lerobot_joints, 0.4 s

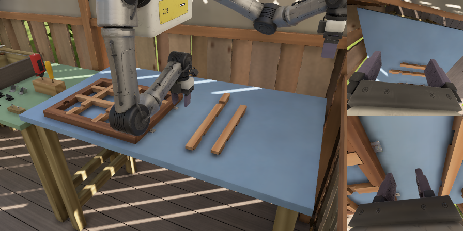R joints 5 15 -85 124 6 -110 -4, 93 16 927, 0 0 -100, 100 1 0, 44. L joints 54 24 -41 88 52 -115 41, 583 188 1147, 0 0 -100, 0 -100 0, 94. Torso joints 529. Camera 559 -871 1465, -42 74 -52, 88 47 -5
{"right_j1.pos": 4.6, "right_j2.pos": 14.7, "right_j3.pos": -84.6, "right_j4.pos": 124.3, "right_j5.pos": 6.4, "right_j6.pos": -110.1, "right_j7.pos": -3.8, "right_grip.pos": 47, "left_j1.pos": 53.7, "left_j2.pos": 23.7, "left_j3.pos": -41.3, "left_j4.pos": 87.7, "left_j5.pos": 51.8, "left_j6.pos": -115.2, "left_j7.pos": 40.6, "left_grip.pos": 100, "t1.pos": 529.5}

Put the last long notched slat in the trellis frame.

{"right_j1.pos": 10.6, "right_j2.pos": 13.5, "right_j3.pos": -77.5, "right_j4.pos": 120.5, "right_j5.pos": 14.1, "right_j6.pos": -109.2, "right_j7.pos": -9.1, "right_grip.pos": 47, "left_j1.pos": 53.7, "left_j2.pos": 23.7, "left_j3.pos": -41.3, "left_j4.pos": 87.7, "left_j5.pos": 51.8, "left_j6.pos": -115.2, "left_j7.pos": 40.6, "left_grip.pos": 100, "t1.pos": 529.5}
